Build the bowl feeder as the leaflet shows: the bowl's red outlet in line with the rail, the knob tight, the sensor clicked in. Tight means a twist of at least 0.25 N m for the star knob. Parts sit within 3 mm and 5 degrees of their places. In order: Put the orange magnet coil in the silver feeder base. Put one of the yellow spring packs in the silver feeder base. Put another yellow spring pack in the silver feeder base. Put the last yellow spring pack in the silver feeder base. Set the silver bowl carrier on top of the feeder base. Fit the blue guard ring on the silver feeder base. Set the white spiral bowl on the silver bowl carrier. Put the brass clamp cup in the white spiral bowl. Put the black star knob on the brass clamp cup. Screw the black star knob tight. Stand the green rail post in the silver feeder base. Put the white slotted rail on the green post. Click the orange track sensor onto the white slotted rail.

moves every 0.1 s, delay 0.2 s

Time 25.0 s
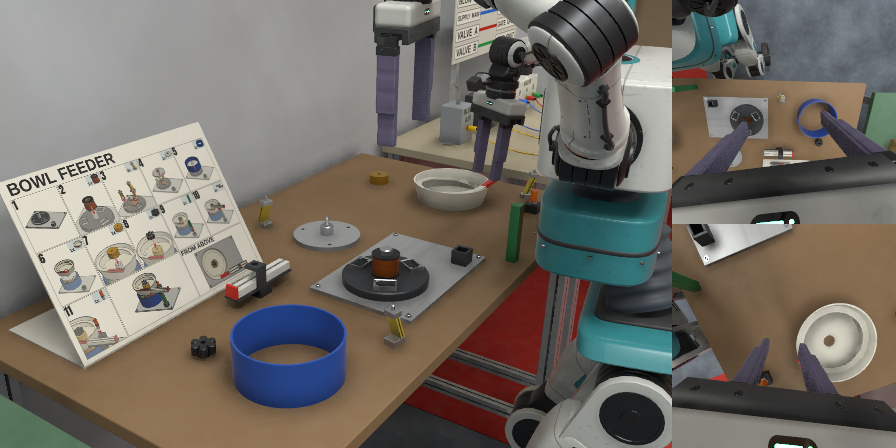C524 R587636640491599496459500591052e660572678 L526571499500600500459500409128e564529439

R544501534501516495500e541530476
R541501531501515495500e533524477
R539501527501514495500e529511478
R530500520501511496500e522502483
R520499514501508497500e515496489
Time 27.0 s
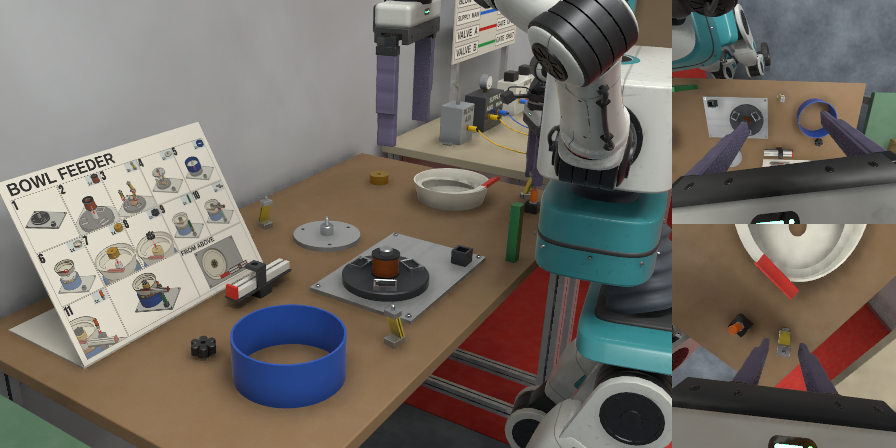C524 R619649665500600500500500600052e694585659 L526571499500600500459500409128e564529439

R500500500500500500460
hold
R500500500500500500468
hold
R500495500
R500485500
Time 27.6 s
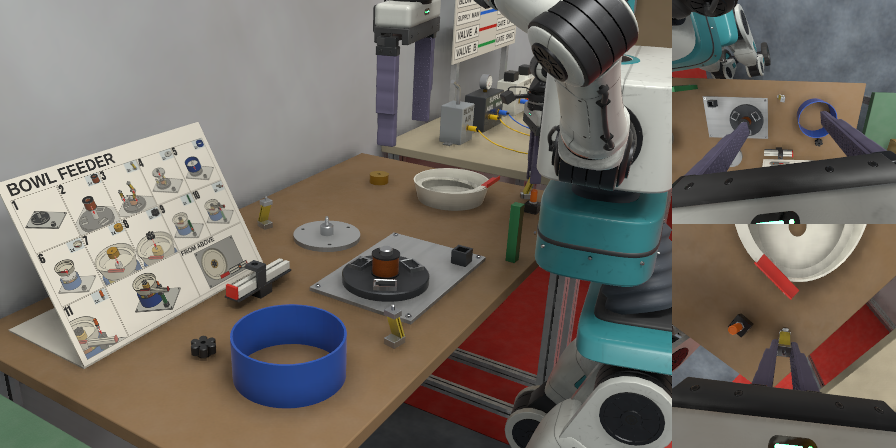C524 R619649665500600500500500600021e694585659 L526571499500600500459500409128e564529439

R499478500
R500477500
R500483500e496504503
R500492500e497504502
hold
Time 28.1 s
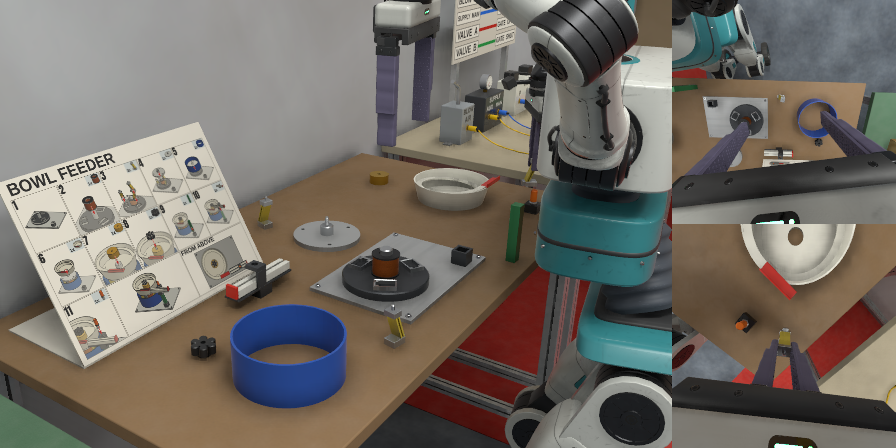C524 R619640665500600500500500600021e693585660 L526571499500600500459500409128e564529439

hold
hold
R494497494500497500500
R488492487500492500500
R480487478500487500500
R473484470500483501500
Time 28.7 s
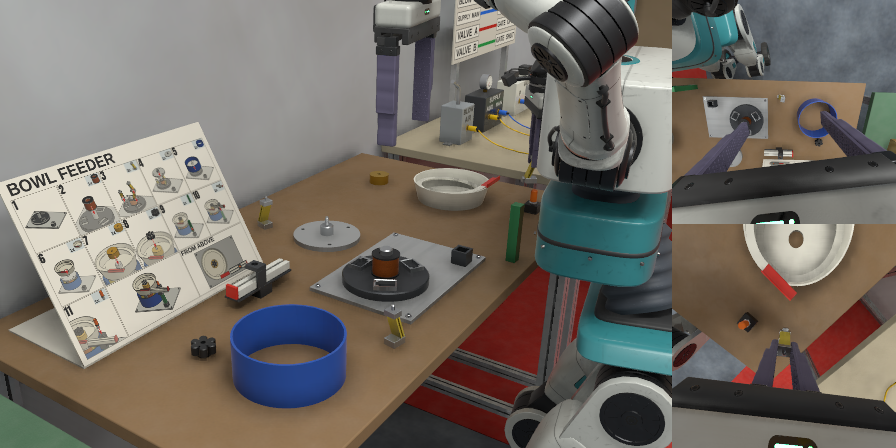C524 R618639664500600500498500600021e692585661 L526571499500600500459500409128e564529439

R469483465500480501500
R467483463499479500500
R465485462499478500500
R464489461499478500500
R465493460499478500500e437475513
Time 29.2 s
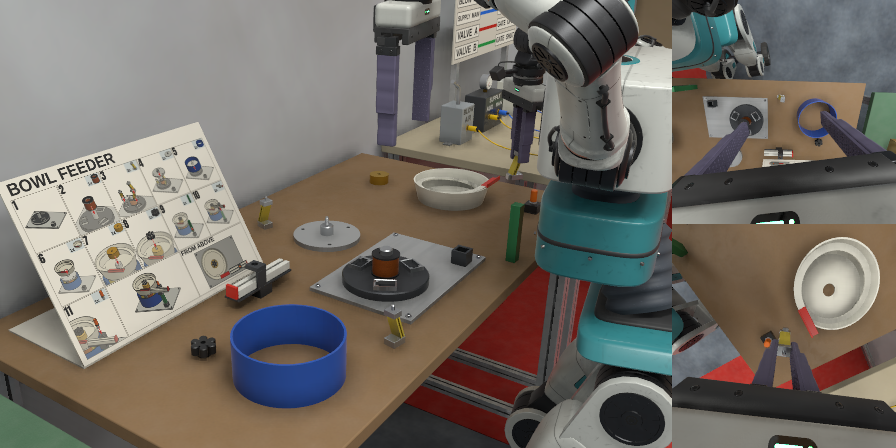C524 R604630648500600501466499594021e672577674 L526571499500600500459500409128e564529439

R464495460499477501500
R463497460499477501500
R463500460499477500500
R463500460499477500500
R463500460499477501500e441487482
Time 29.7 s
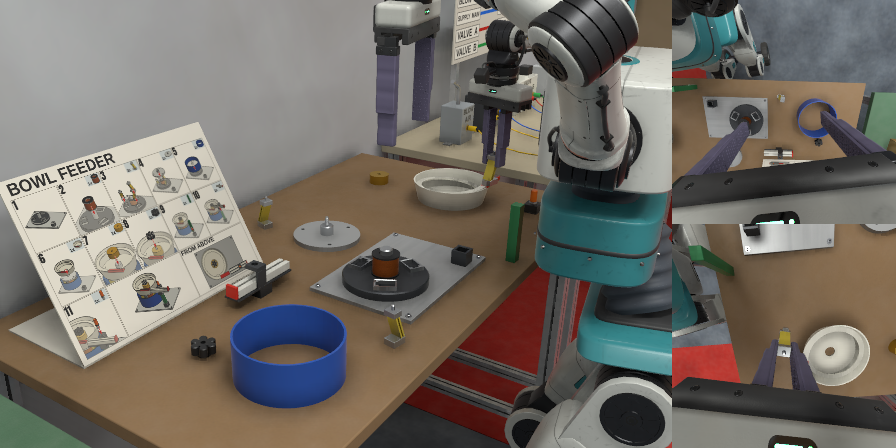C524 R585626626500600501430500571021e636565680 L526571499500600500459500409128e564529439

R463500460499477501500
R463500460499477501500
R463500460499477501500
R463499460499477501500
R463499461499477501500
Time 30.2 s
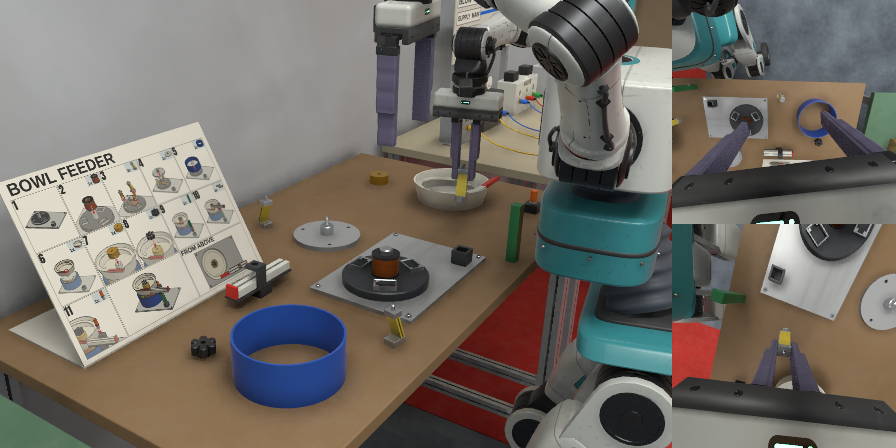C524 R565627604501600501406501534021e603559668 L526571499500600500459500409128e564529439

R463500461499477501500e463499463
R465500463500479501500
R468500467500481501500
R475500475499485501500
R483500485499490501500
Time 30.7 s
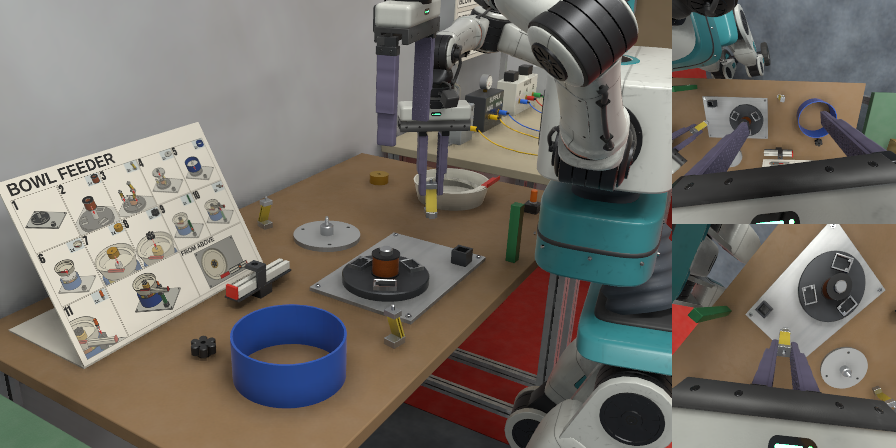C524 R546627582501600501400501492021e580559649 L526571499500600500459500409128e564529439

R491499493
R496499498500499501500
hold
R500500501
B499500500
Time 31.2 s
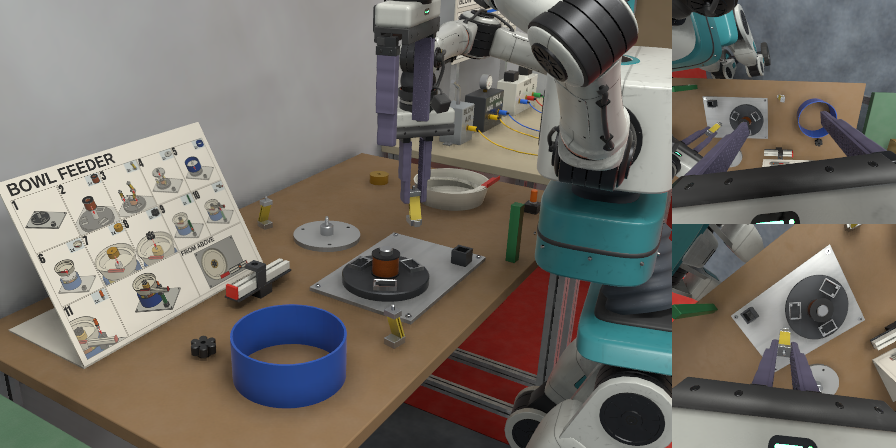C524 R538626574500600500403500476021e574560640 L526571499500600500459500409128e564529439

B491500500
B481500500
B477500500
B484500500
hold
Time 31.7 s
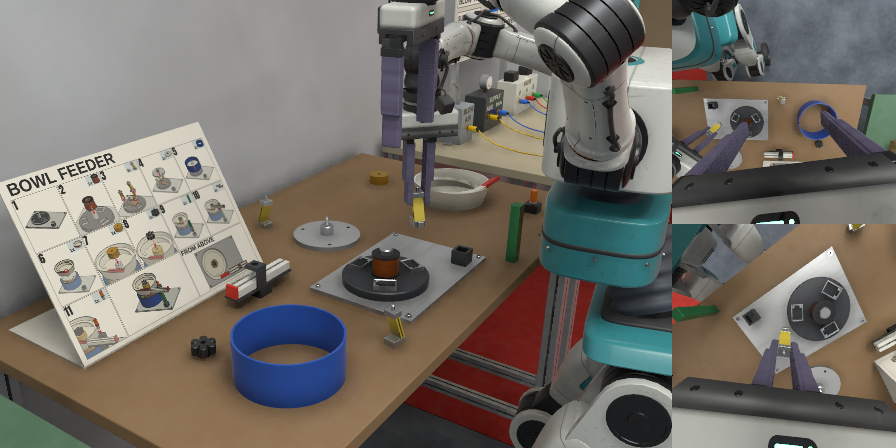C524 R541627573500600500403500476021e578560639 L529572498500600500459500409128e567529437

hold
hold
hold
hold
hold
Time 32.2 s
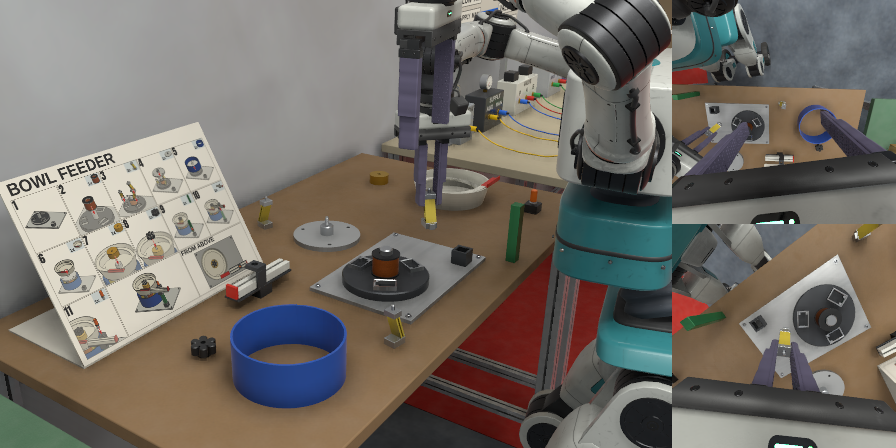C524 R545627571500600500403500476021e582560637 L533572496500600500459500409128e571529436

R499501499
R496505495498497501500
R491510491497494502500
R485516486495491502500
R481520482494488502500
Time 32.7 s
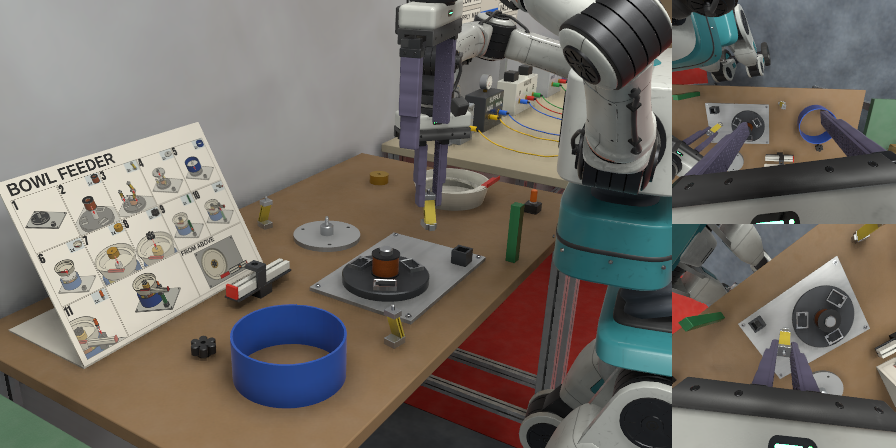C524 R545627570499600499403499474021e581561637 L533571496500600500459500409128e571529436

R484518484494490502500
R489512489495493502500
R495506494
hold
hold
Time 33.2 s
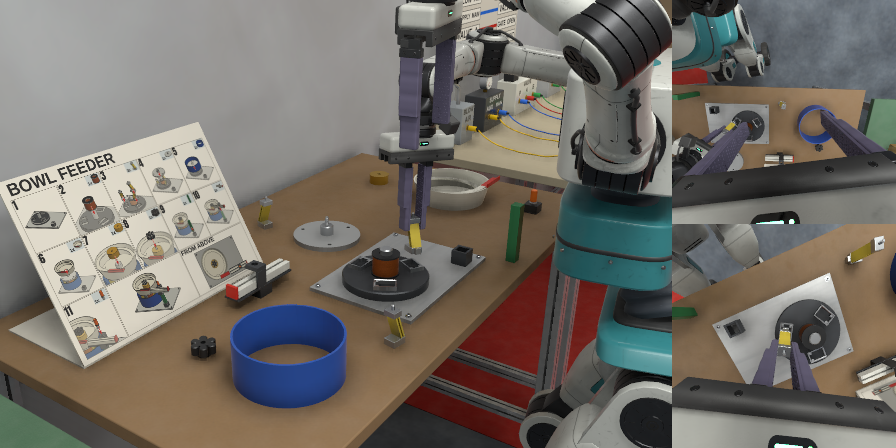C524 R537636563498599489409493459021e578569634 L533571496500600500459500409128e571529436

hold
R500502500500500501500
R500505500
R500507500
R500507500
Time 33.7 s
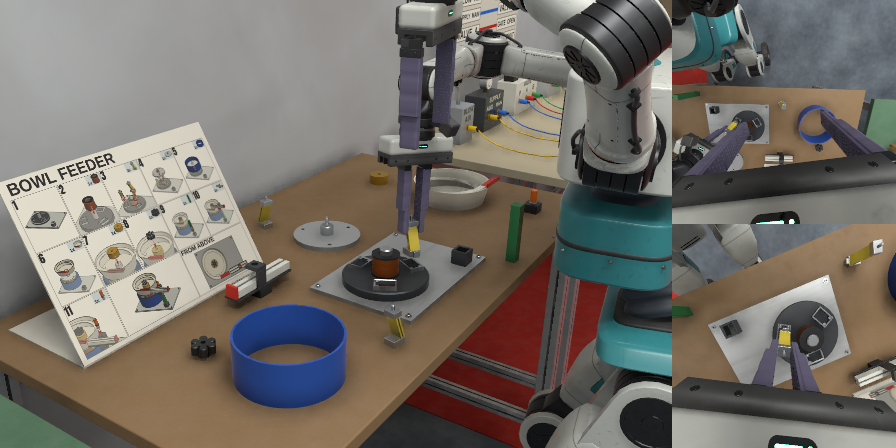C524 R537637562496599489410492458021e578569634 L533571496500600500459500409128e571529436

R500506500
R500505500
R500503501
R501502502501500500500
R500502501503500499500
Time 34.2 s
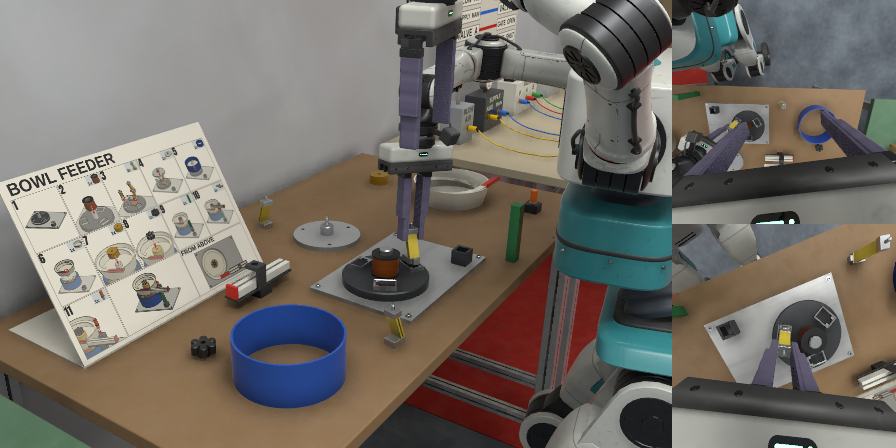C524 R537641562496599489410492458021e578571634 L533571496500600500459500409128e571529436

R499503499506500499500
R499504498508500498500
R499505497508500498500
hold
hold
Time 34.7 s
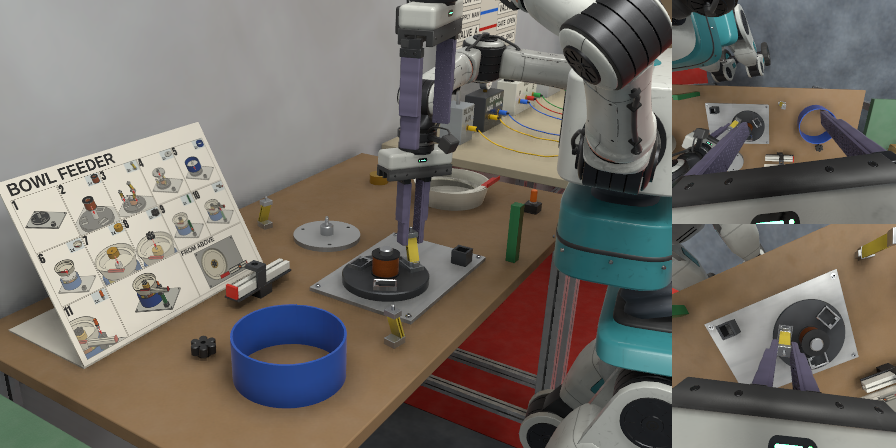C524 R536642562498600496410497457021e576570629 L533571496500600500459500409128e571529436

hold
R500502500500500500517 L499509501500495500460
R500500500 L497520502500489500460
R500492500 L495533503500483500460
R500481501 L494543504500477500460
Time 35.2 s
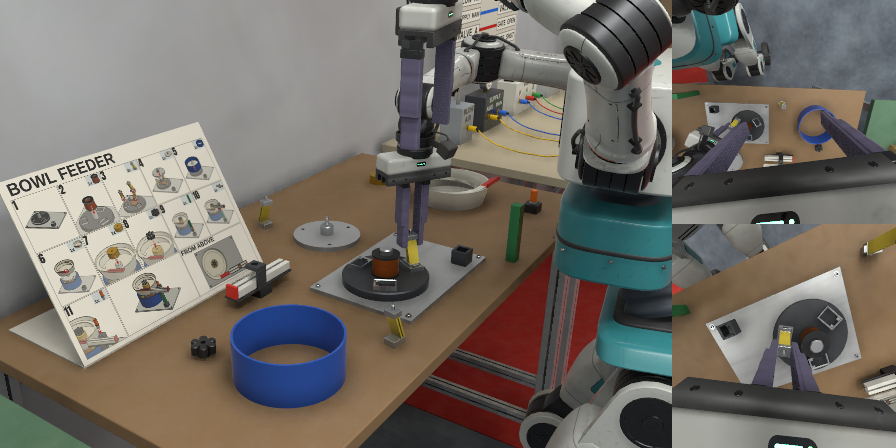C524 R536643561499600500410499457021e575570626 L533573496500600500461500408128e571529435

R502470506500503500492 L494549504500473500460
R505466514501507499500 L493552504501472500500
R509473531501514498500 L493553505501472500500
R514485546500522497500 L493553505500471501500
R517496553500526496500 L493552506500471501500
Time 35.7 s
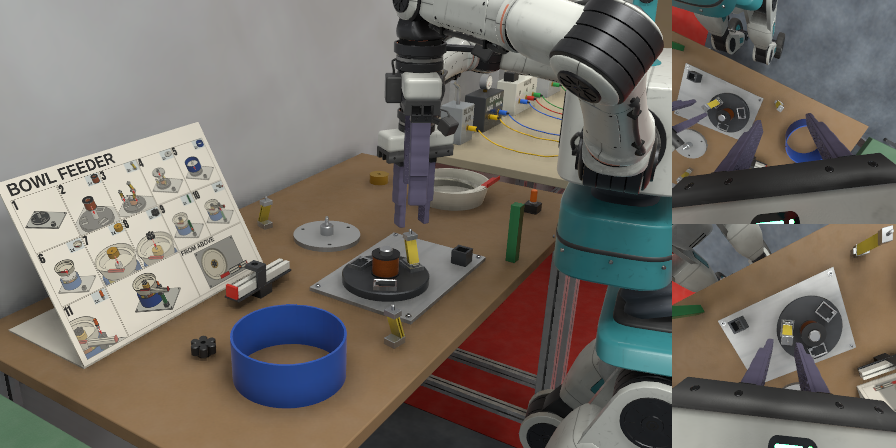C524 R537631565499600501407500462038e577564628 L530597498501600500504500400067e568533434

R517503554501526496500 L493552506500471501500e486495513
R517506553500526496500 L493550504500473500500e483495516
R517506553500526496500 L493545504501476500500e482497516
R517506554500526496500 L495534504501481501500e485499513
R517506553499525496500 L497522502500487501500
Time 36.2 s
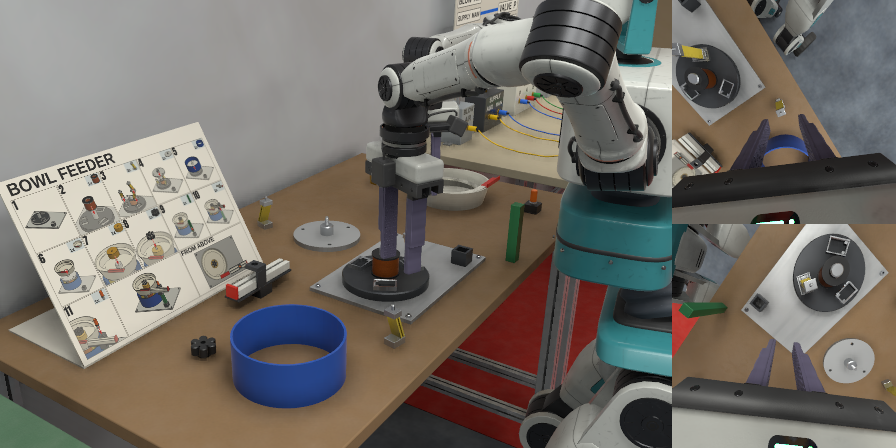C524 R546629592505600499400505508030e590563650 L526626500501600499555499417051e560532440

R517507552499525496500e537505528 L498510501500494501500
R516507552499526496500e537504524 L499502500
R515506552499526497500e537506521
R516506553498526497500e540505519
R516506553498526497500e537505515
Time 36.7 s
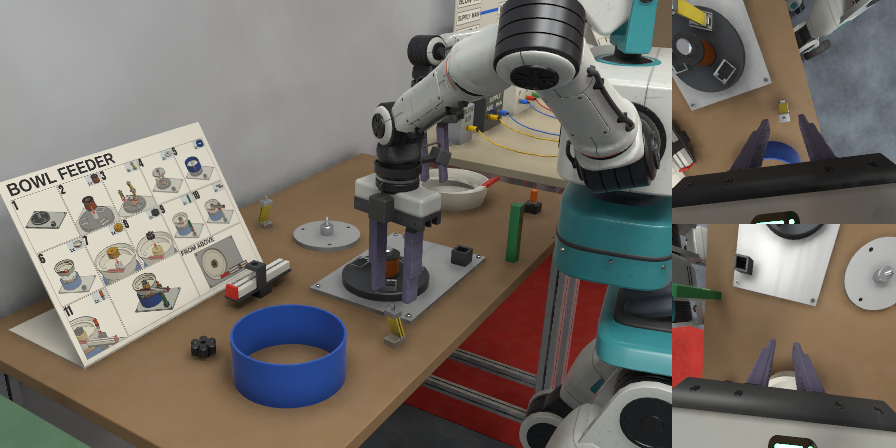C524 R555632621510599493417512554030e611566667 L525637502500600500571500430051e555531444

R515506552498526498500
R515507552498525498500
R515506553498525498500
R514506552498526499500
R514506552498526499500
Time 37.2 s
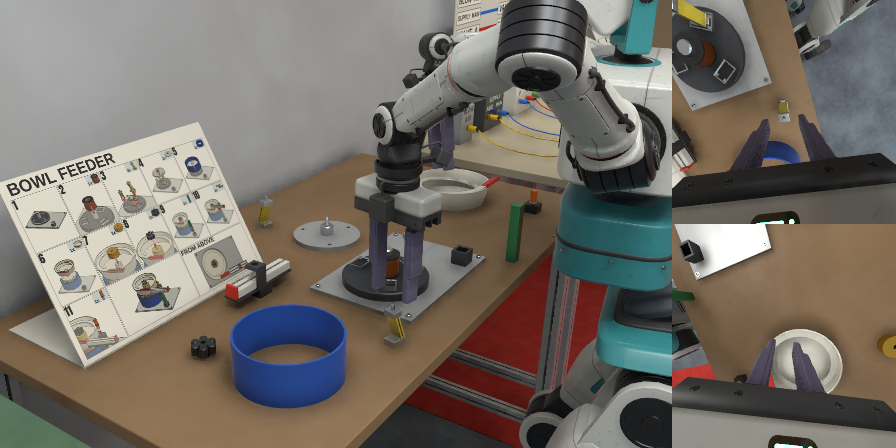C524 R563636650509598483453519586030e631570675 L525636501500600500571500430051e555532444

R513506550498524499500
R512505546498522500500
R509504535499517500500
R506503523499511500500
R502501511500505500500
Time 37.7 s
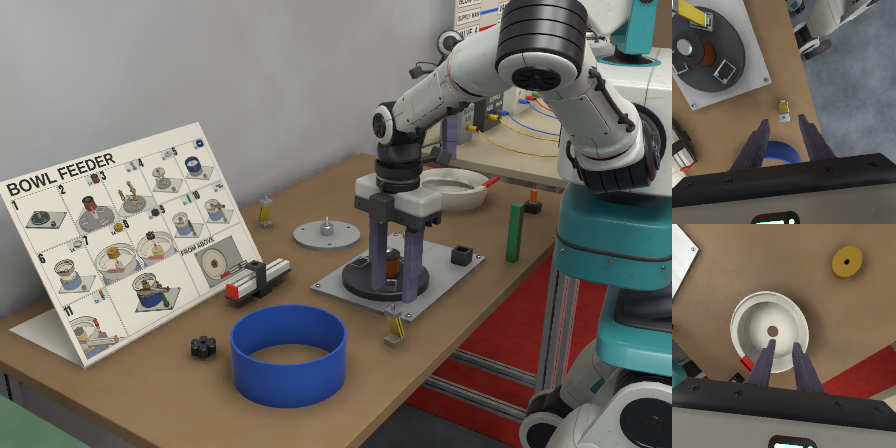C524 R571639678501597475498525597030e643573677 L525636502500600500571500430051e555532444

hold
hold
hold
L500508500
L500516500
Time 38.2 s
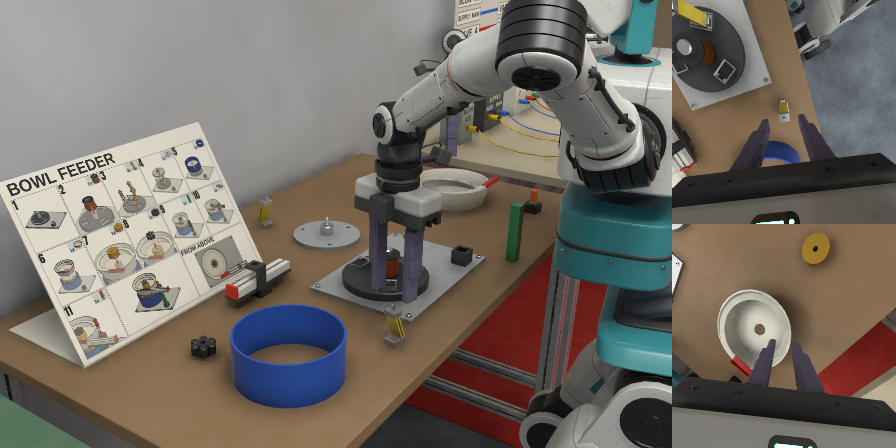C524 R572640684498597474508526596030e645574677 L525636501500600500571500430051e555532444

L500521500
L500522500
L500519500
L500515500
L500509500
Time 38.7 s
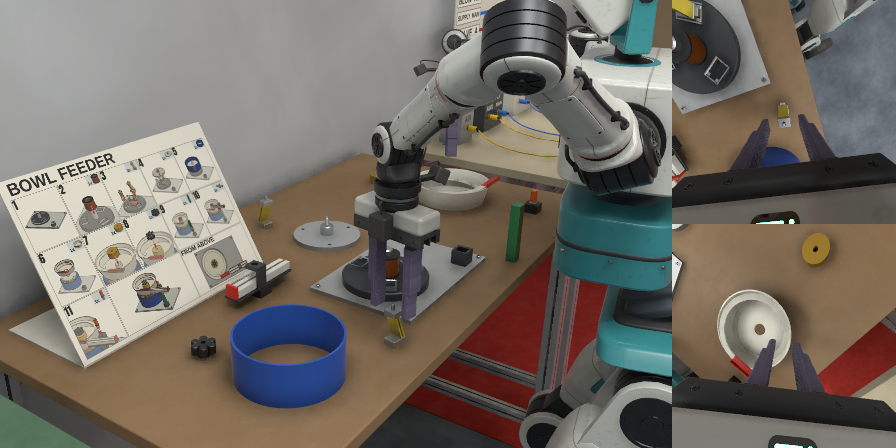C524 R572640684498597475507526596030e645574677 L525645501500600500571500430051e551534447

hold
hold
L500499500500500500460
L500500500500500500460
L500500500500500500460
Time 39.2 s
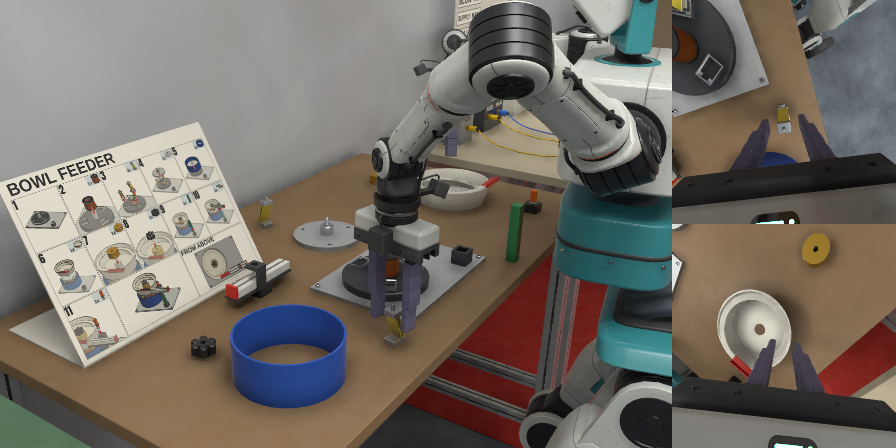C524 R572640684498597475507526596030e645574677 L525649501500600500571500430051e548535448

L500500500500500500460
hold
hold
L500498500
L500490500
L500481500
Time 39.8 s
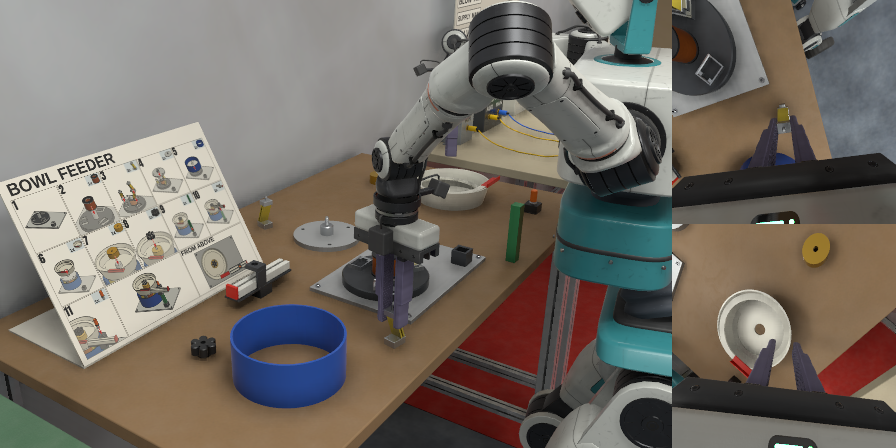C524 R572640684498597474507526596030e645574677 L525649501500600500571500430021e549535448

L500477501
L500479500
L500487500
hold
hold
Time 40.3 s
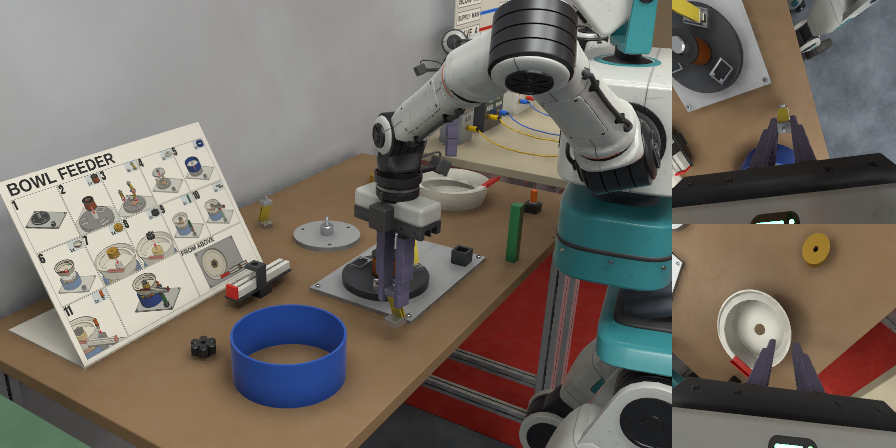C524 R572640684498597474507526596030e645574677 L525639501500600500571500430021e553533445

hold
L500499503500493500500
L501497507500486499500
L501496512501478499500
L501495515501471499500e495496510
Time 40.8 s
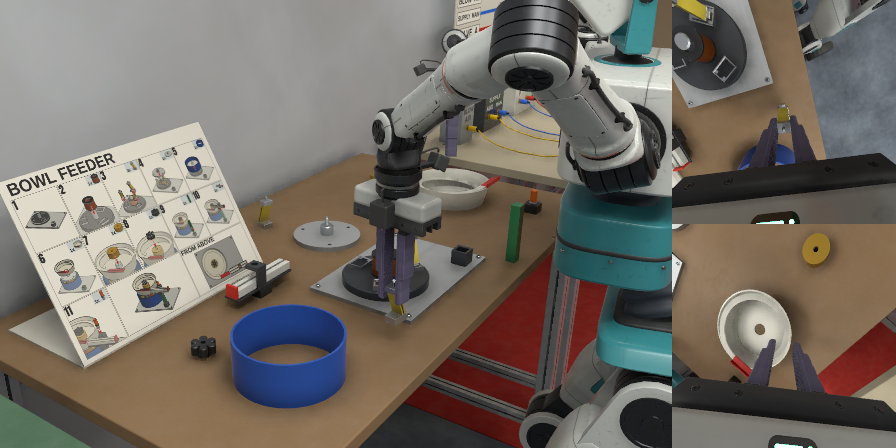C524 R572640684498597475507526596030e645574677 L525639502500600500576500435021e554532445

L502494516501468498500e494498509
L502494517501467498500e494501506
L502494518502466499500e494504504
L501494518502466499500e494504502
R500500500 L501494518502466499500e493505502
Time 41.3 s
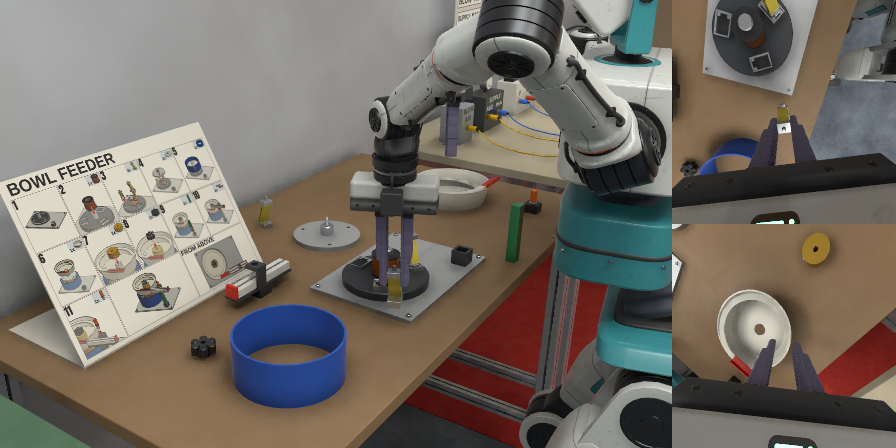C524 R572640684498597475507526596030e645574677 L526636511503600502599498486021e551530451

L501495518502466499500e495501506
L501497517502466499500e495500507
L501498517502466500500e494503505
L501499518502466500500e491508504
L501501518502466500500e491507506
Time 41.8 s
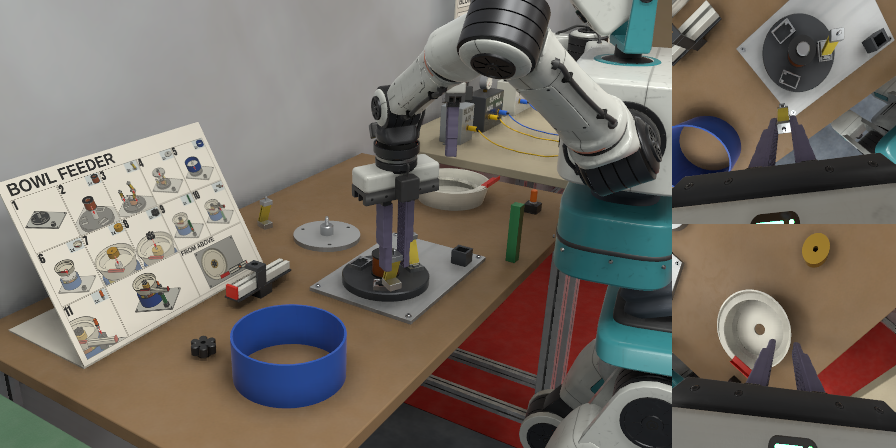C524 R572640684498597475507526596030e645574677 L526634521502600506587496549021e548530454

L500503517502466500500e490506507
L500503517502466500500e489507508
L500504517502467501500e489507510
L500504515502469501500e489509509
L501503512502476501500e490510507
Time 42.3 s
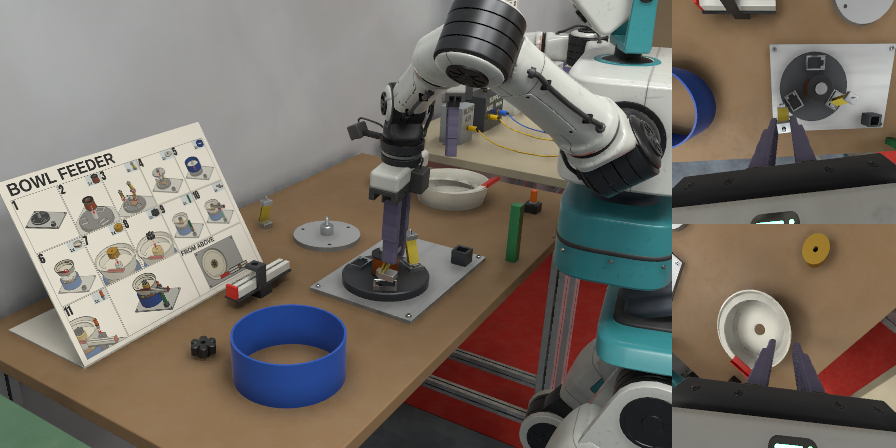C524 R572640684498597475507525596030e645574677 L526635530496600509540494591021e542534458

L500502508501484501500e494504506
L500501504501492500500e499499505
Le501498502
L500499499500499500500
hold
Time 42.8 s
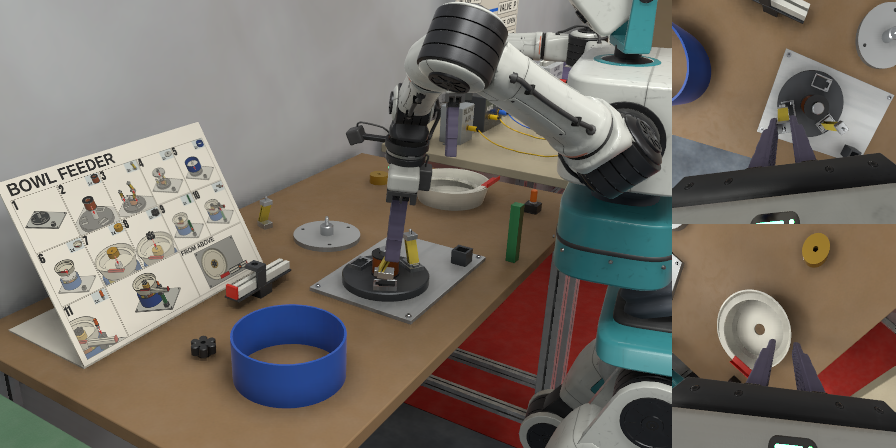C524 R572640684498597474507526596030e645574677 L526636535492599509509492599021e538536462

L500500500
hold
L501502504
L502505507
L502506508e494504510
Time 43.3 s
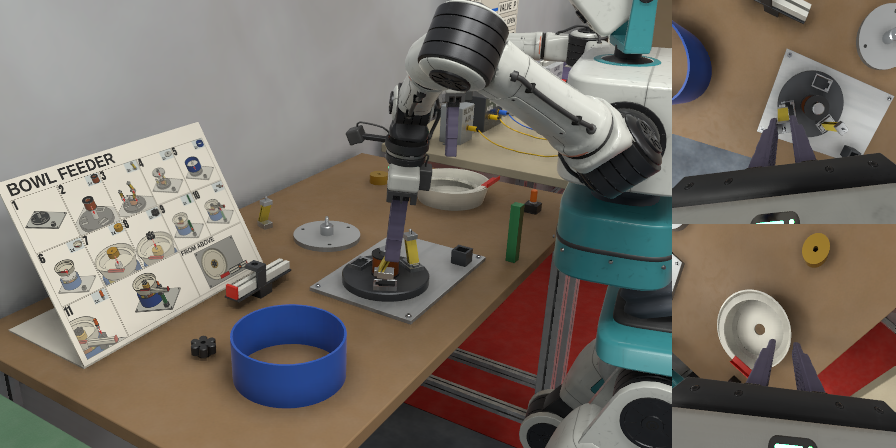C524 R572640684498597475507526596030e645574677 L526636535492599509508492599021e538536462

L502505508e493507507
L501505505500500500500e493508504
L500506501e495508501
L500506500e497506500
L500505499e498504501
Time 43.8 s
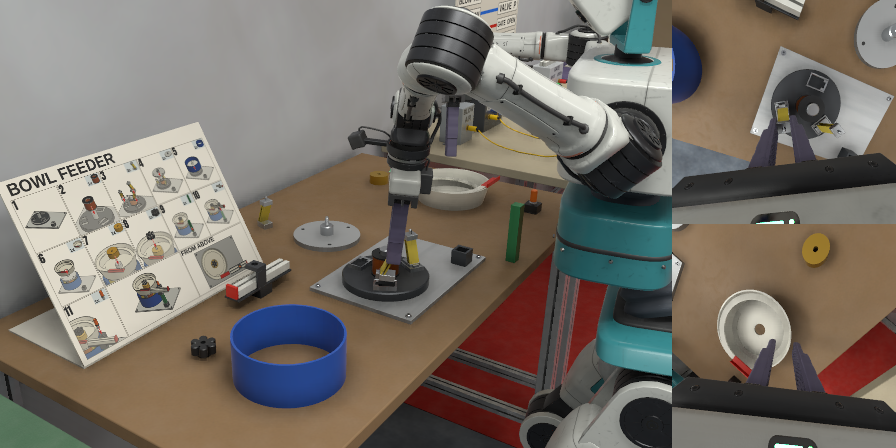C524 R572640684498597475507526596030e645574677 L527640539492599508508493599021e535538466

L501503498e499502500
L502502498499500500500e499502500
L501502500498500498500e498501506
L499503501496500496500e496501512
L498505501494500495500
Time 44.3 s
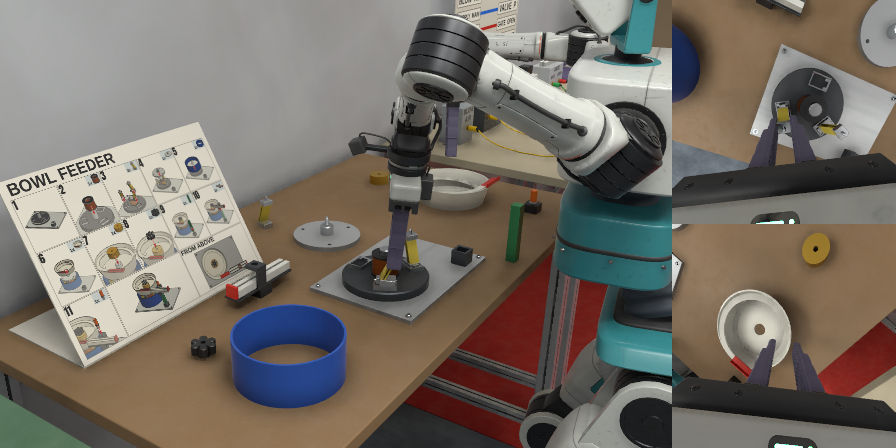C524 R572640684498597475507526596030e645574677 L527642538492599507508493599021e534540466

L498505502494500495500
L499503501496500497500
hold
L500502500
hold
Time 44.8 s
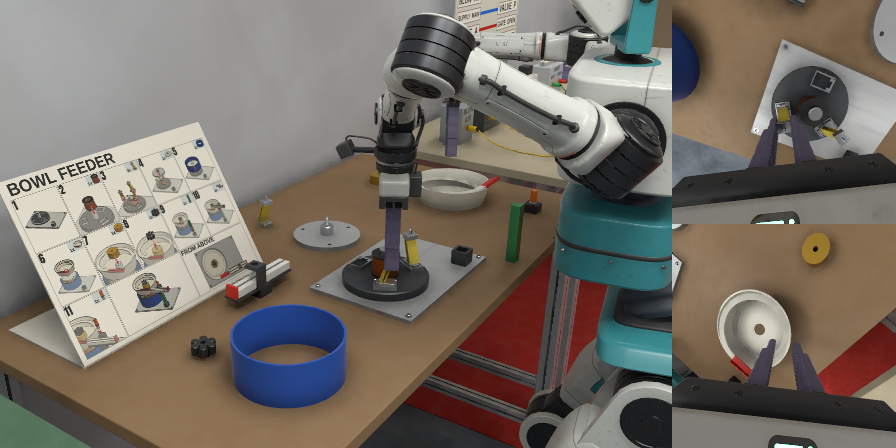C524 R572640684498597475507526596030e645574677 L527643539500600499508501600021e531541473

L500502500500500500517
hold
hold
hold
L499500500
L499491500
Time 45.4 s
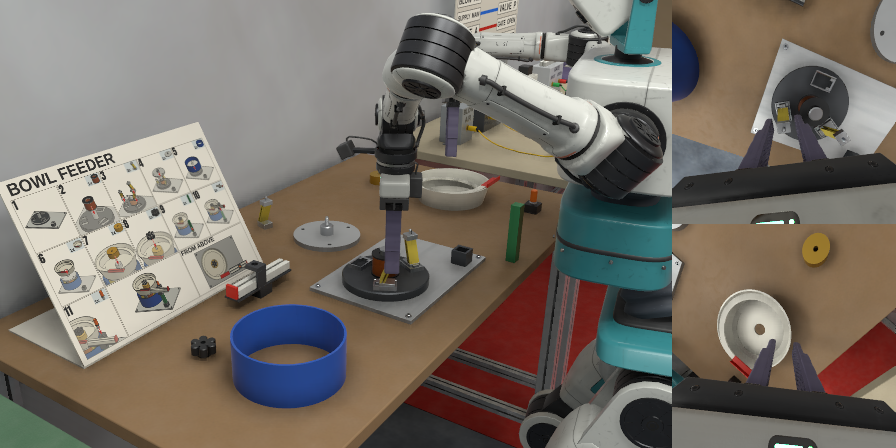C524 R572640684498597475507526596030e645574677 L527643539500600499508501600038e531541473

L499480500
L500466501
L500456500e511487489
L500452500e512487489
L500455500e512487492
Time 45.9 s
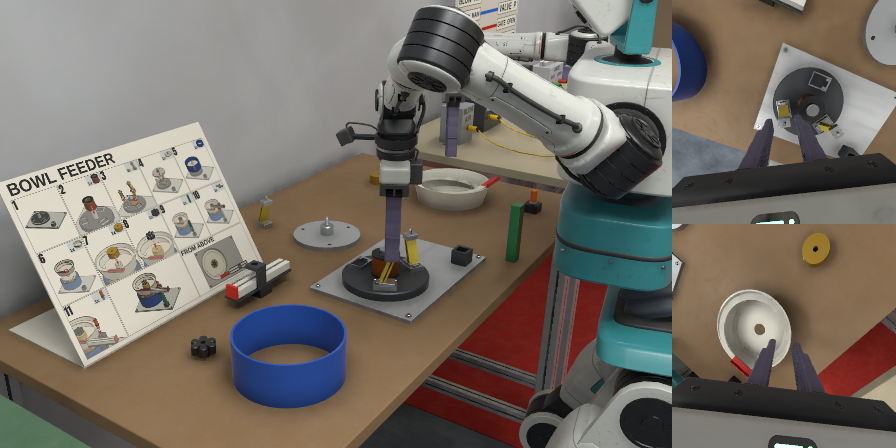C524 R572640684498597474507526596030e645574677 L526635539500600499508501600038e534537471

L500465500e509490496
L501476500
L500488500
hold
hold
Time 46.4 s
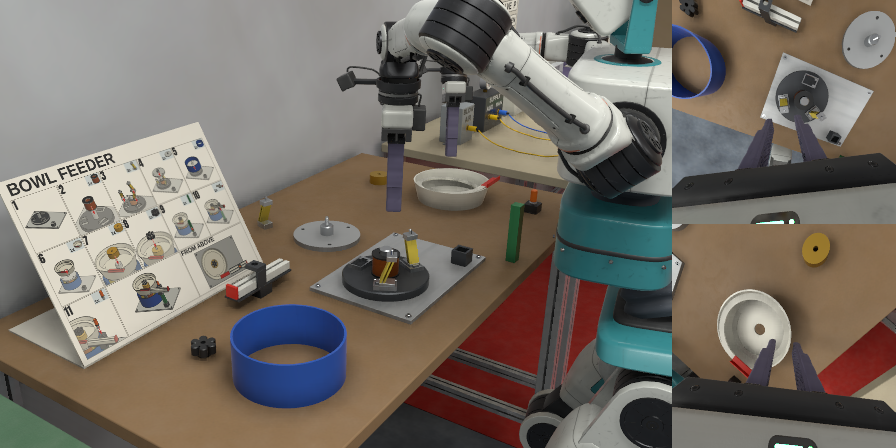C524 R572640684498597474507526596030e645574677 L527614539500600499508501600038e540532467

hold
L500500500
hold
L500500499
L498499498500499500500
L496498496501498500500
L495497493501497500500
L493496490501496501500e507497490
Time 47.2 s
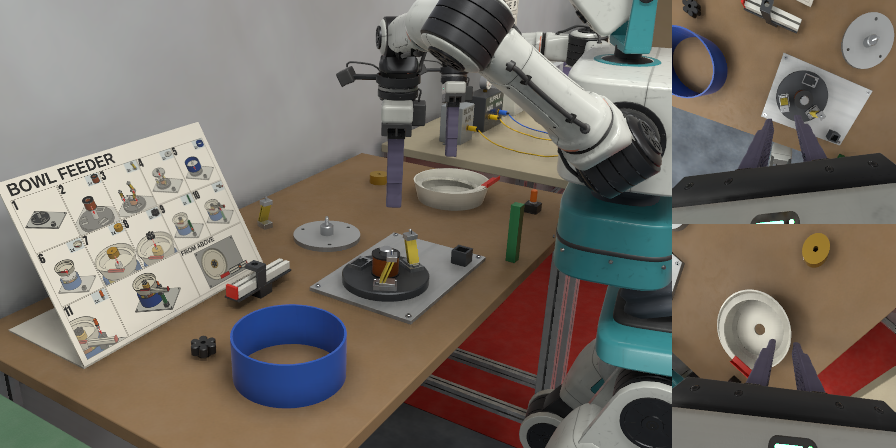C524 R572640684498597474507526596030e645574677 L526613539500600499508501600038e540531467

L492495488501496501500e509496489
L491493487502495500500e509497486
L490493485503494500500e510498483
L489493482503493501500e512499481
L490492481503493500500e514501479
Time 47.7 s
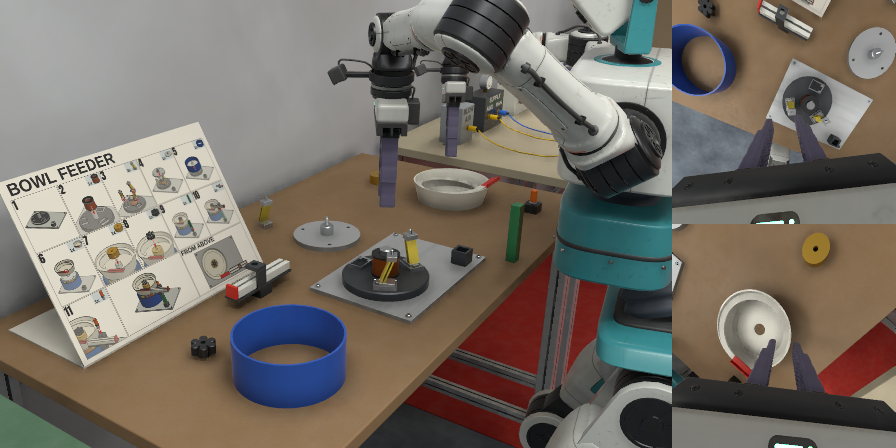C524 R572640684498597474507526596030e645574677 L522610533499600502500498600038e543530460

L490492480504492500500e515502478
L490492479505492500500e516503476
L492493479507492499500e516506475
L493494479508492499500e518508474
L494495480508492498500e517511475
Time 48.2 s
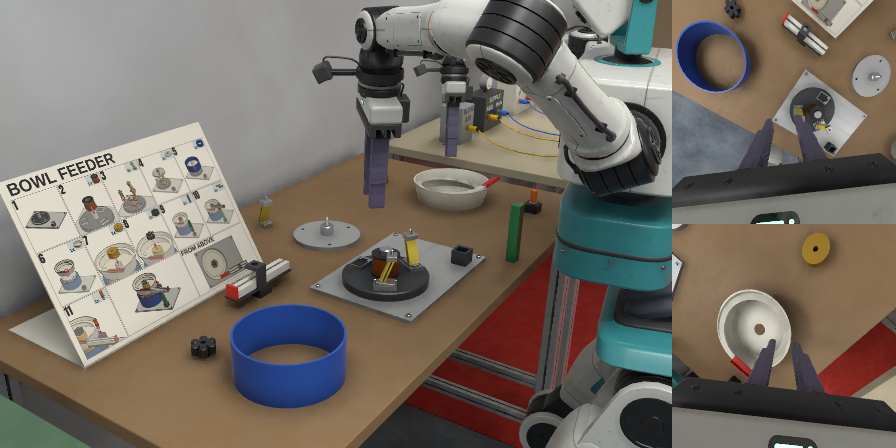C524 R572640684498597474507526596030e645574677 L517606522498599510486490598038e551531448

L496496481509492497500e516514475
L498497483510493497500e516518475
L500498487511494497500e515521476
L501500491513495496500e514524478
L502502495514496496500e512527479
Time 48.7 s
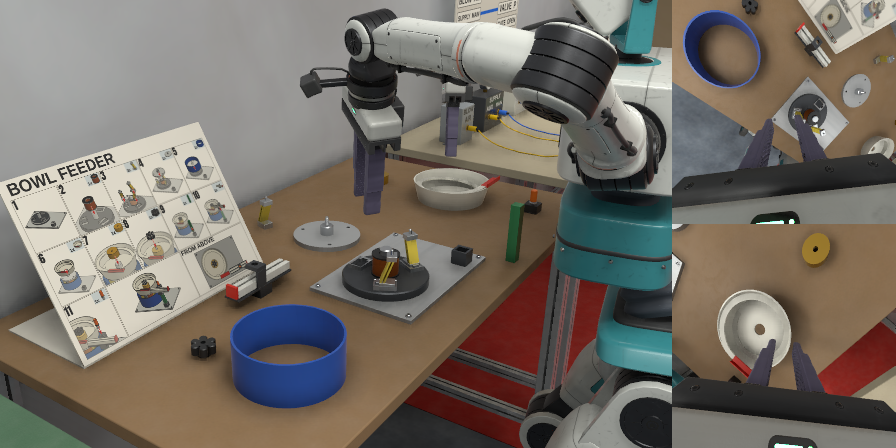C524 R572640684498597474507526596030e645574677 L514603512499596528471473592038e560539434

L504503500514497495500e508531482
L506503506515499495500e505533485
L507503512516501495500e502535488
L508502517516503495500e498535492
L508501522516504494500e492537497
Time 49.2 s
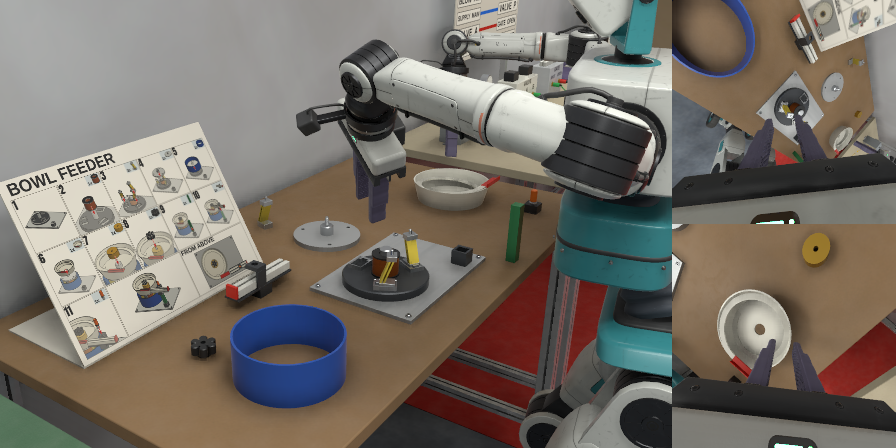C524 R572640684498597474507526596030e645574677 L516604511504584553462452579038e566556422

L508500527516505495500e487538500
L508499531515506496500e484537505
L507497535514507496500e479534510
L506497538512507496500e476530515
L506497541510508497500e473525520
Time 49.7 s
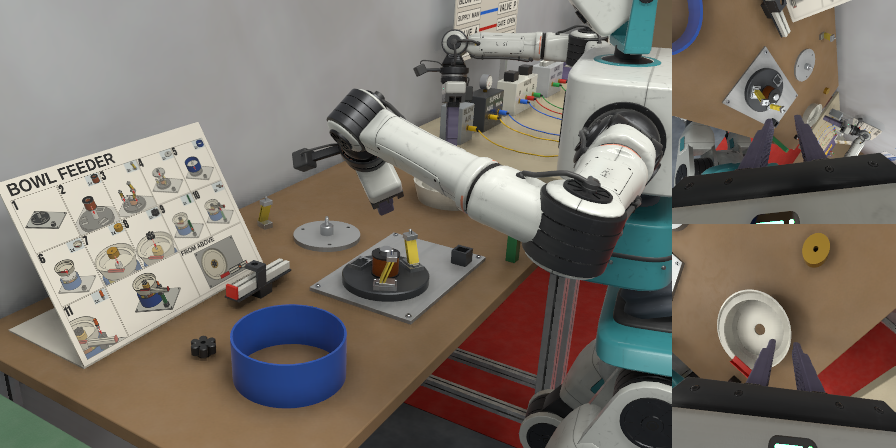C524 R572640684498597474507526596030e645574677 L520604524517564575463433565038e561576422

L508497543509509498500e471519524
L510496545507509499500e470513527
L513496546505510501500e470507529
L516497546502511502500e469500533
L519498545500511503500e470492535
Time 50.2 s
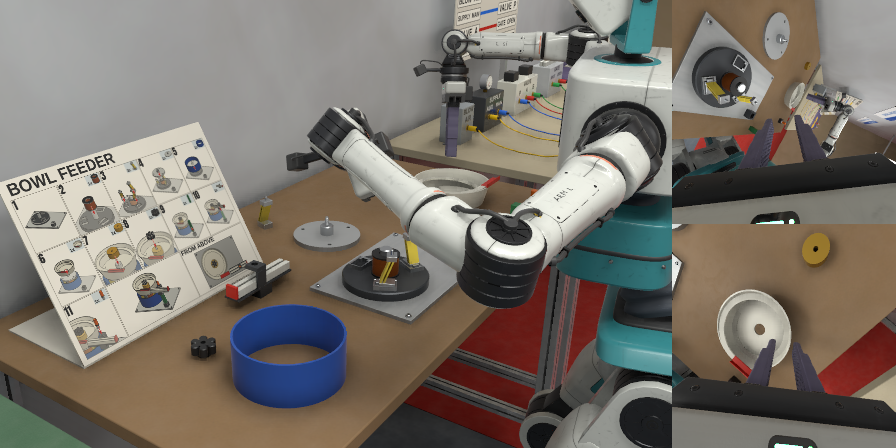C524 R572640684498597475507525596030e645574677 L524603547533548581469424557038e546589434

L521499543499511505500e473486535
L521502539497510506500e475481538
L521505536495510508500e479478536
L520507532494509510500e482472537
L517509527492509511500e487466536
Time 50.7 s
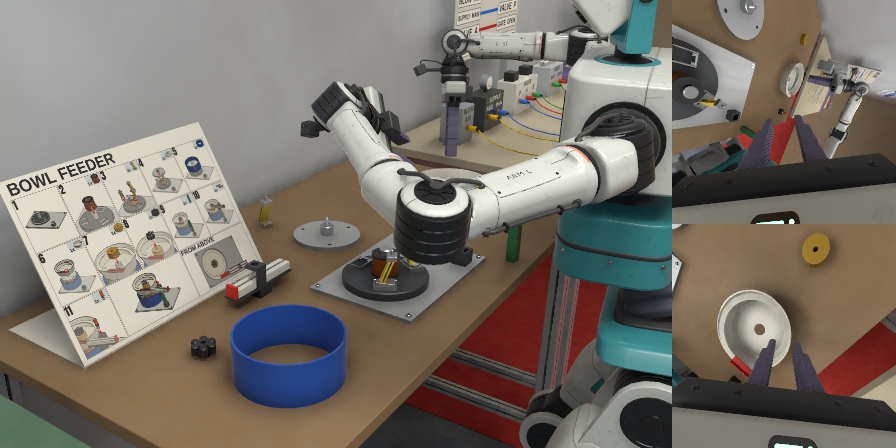C524 R572640684498597475507525596030e645574677 L535602571547551572487423563038e530584454

Re501499500 L513512523491507512500e491463535
L509514519491506513500e496461531
L504515514491505514500e500460530
L498515509490504515500e504461529
L492514506490503516500e508460527
